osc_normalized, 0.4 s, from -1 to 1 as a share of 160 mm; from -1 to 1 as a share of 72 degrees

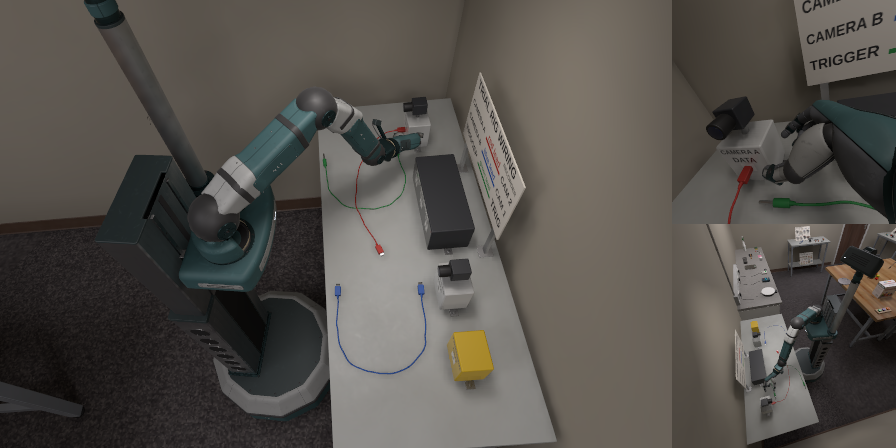R 522 561 973, 1 84 -55, 100 0 3, 34, tips 15 13 124, 15 80 126, 6 44 74. Base. Camera 437 -488 2024, -11 53 -84, 99 10 -6

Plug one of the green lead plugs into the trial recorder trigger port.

[-0.139, -0.016, -0.364, 0.009, 0.016, 0.012, 0.53, 0.001, 0.031, 0.000, 0.000, -0.046, 0.000, 0.000, 0.000, 0.000, 0.000, 0.000, 0.000]
